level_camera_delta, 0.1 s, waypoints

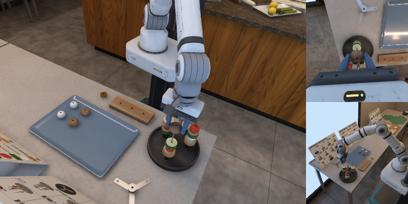R 126 512 422, 0 100 0, -88 0 48, 42. Base. Camera 708, 7 70 71, 99 -10 0

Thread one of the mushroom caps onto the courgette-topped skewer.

R500525500500500500497 B500500500
